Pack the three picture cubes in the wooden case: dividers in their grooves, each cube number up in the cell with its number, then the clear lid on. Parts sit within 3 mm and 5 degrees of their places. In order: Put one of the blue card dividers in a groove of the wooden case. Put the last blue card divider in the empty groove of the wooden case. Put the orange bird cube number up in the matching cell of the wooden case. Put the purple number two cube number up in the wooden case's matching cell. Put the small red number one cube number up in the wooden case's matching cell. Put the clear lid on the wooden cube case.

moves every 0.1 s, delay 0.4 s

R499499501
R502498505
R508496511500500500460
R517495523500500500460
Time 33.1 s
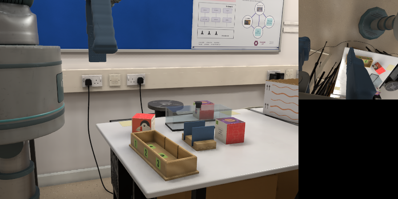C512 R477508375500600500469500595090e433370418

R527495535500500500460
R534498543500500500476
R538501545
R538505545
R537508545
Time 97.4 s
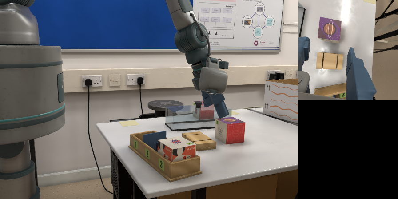C512 R560553448544590503516496401090e485411449

R501503503
hold
R499499500500500499500
hold
hold
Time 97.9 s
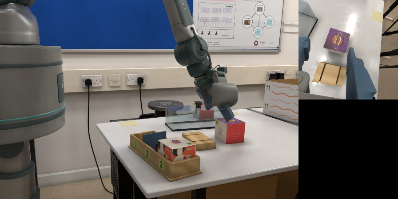C512 R566558456554582517530500405090e489418448

R500505501
R501512501
R503520502
R503524502
R503524504
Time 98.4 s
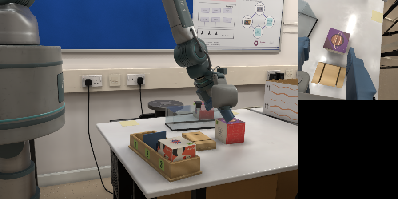C512 R566558456555582517530500405090e489419448

R502521504
R501514504
R499508504
hold
hold
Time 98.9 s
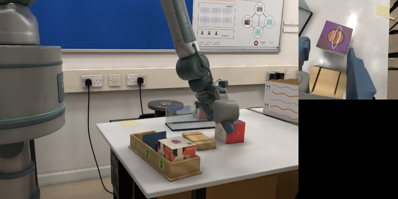C512 R569569457554582517530500405090e492429448

hold
R499499500500500499460
hold
hold
hold
hold
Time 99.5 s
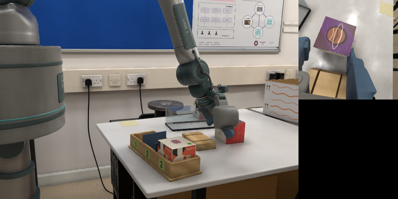C512 R569573458555582517530500405090e493433449

hold
R498494501500500501500
R497489501500501502500
R496482501502503505500
R493480500503504508500
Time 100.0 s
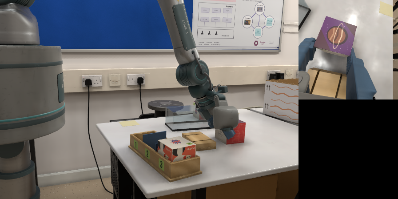C512 R569573458555582517530500405080e493433449

R492480498504505509500
R489483496504506509500
R487486495503506510500
R486487495503506510500
R485489495504507510500
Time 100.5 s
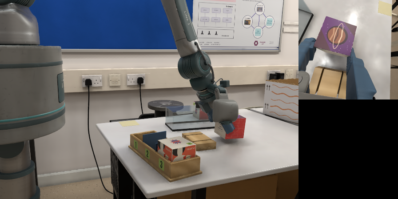C512 R568567458550585518527504404079e492428449

R482489494505507511500
R478488492505508513500
R475487490506509515500
R472487488506510517500
R471487487506510517500
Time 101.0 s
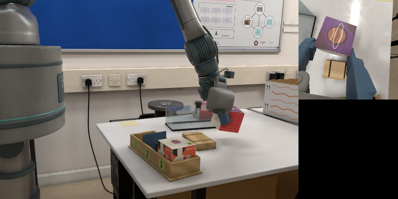C512 R563560455538591519515514402079e489420447

R471488488506510518500
R471489488507510518500
R472489488507511518500
R472489488507511517500
R472490489507510517500
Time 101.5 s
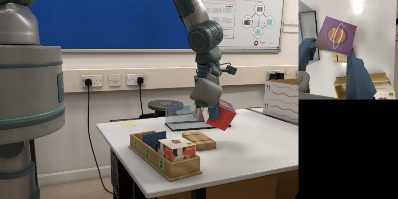C512 R551555450518596523494525403079e486414442

R472490488507510517500
R473491488507510518500
R474491488508511518500
R473492488508510517500
R473491488507510517500
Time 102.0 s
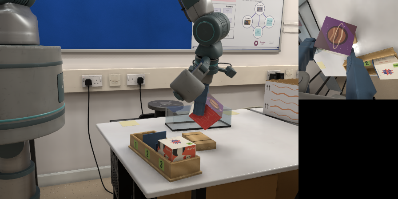C512 R537550443495594534468530410079e484413435

R474491488507510517500
R475491488507510517500
R474493488507510517500
R474493487507510517500
R474494488507510517500
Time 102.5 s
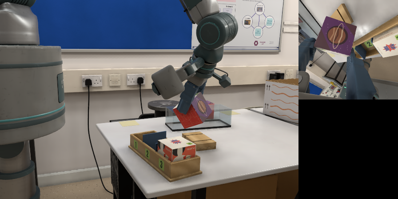C512 R524546437475584548443527422079e483417425

R476494487507511517500
R477496487507511517500
R478499488507510516500
R482505491506507513500
R487509494504505509500
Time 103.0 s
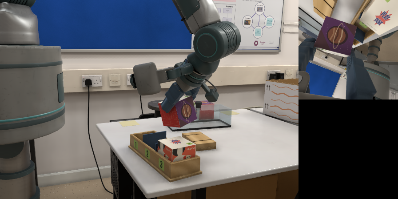C512 R512543430463568563424516437079e482424414

R492510497502503505500
R496508499
R498504501
R499501501
hold
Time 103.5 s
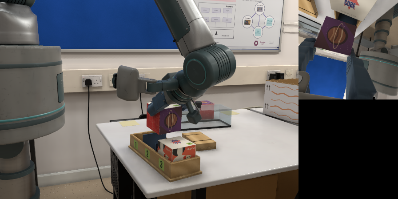C512 R502544424458551575413501451079e480435405

hold
R499499500
R499500499498500499500
R499501499
R499502500
R499504501
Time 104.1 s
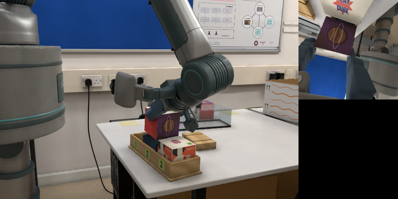C512 R502547424458550576412500452079e480438404

R499504501
R499503500
R500501498
R499501499499500499500
R499503501497500498500
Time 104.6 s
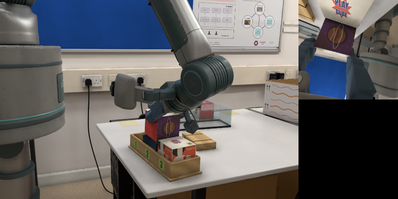C512 R502549424459551575412500452079e480438404

R498504502496500498500
R498504503496500498500
R498504503496500498500
R498504502496500498500
R498505501
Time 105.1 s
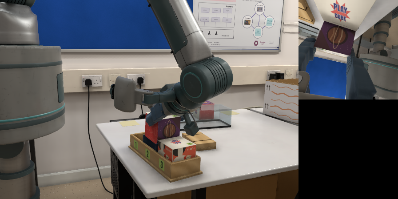C512 R502551423459554574412500452079e480439404

R498505501499500499500
R498505501
R499504501
R499504501
R499504501
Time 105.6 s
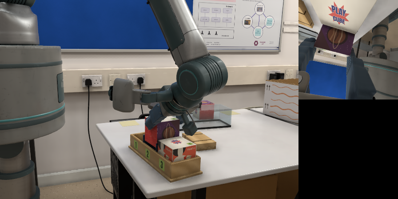C512 R501553424461559571412499452079e480436405

R499505501
R499505500
R499505500
R499505500
R499505501
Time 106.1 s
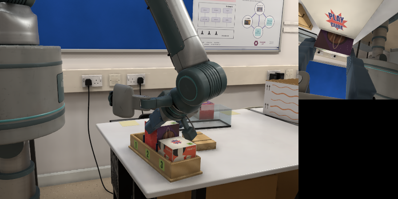C512 R501556424461559571412499452079e481439405

R499504501
R499504501
R499505500
R498505501
R498504501
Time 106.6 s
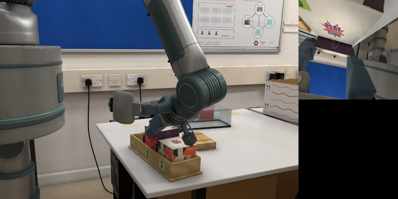C512 R501560424461559571412499452079e481442405

R499504501
R499505500
R499505500
R499505500
R499504501
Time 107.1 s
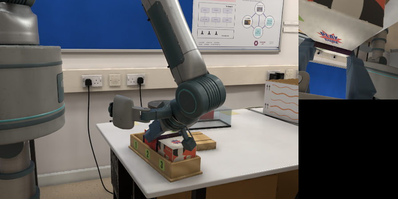C512 R501563424461559571412499452079e482444404

R499498501
hold
hold
hold
hold
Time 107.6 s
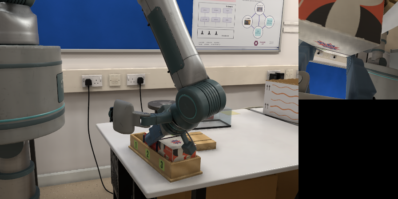C512 R501565424461558571412500452079e482447404

hold
R498499500500500500514
R497499499
hold
hold
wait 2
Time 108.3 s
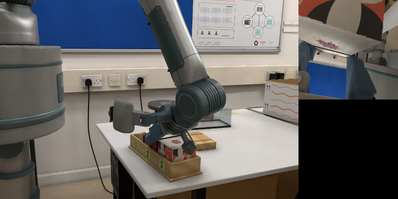C512 R501565424461559571412499452079e482447404

hold
R500492498
R501484496
R505475499500498499500
R509471508500495499500
R517476525499491498500
R521485540499489497500
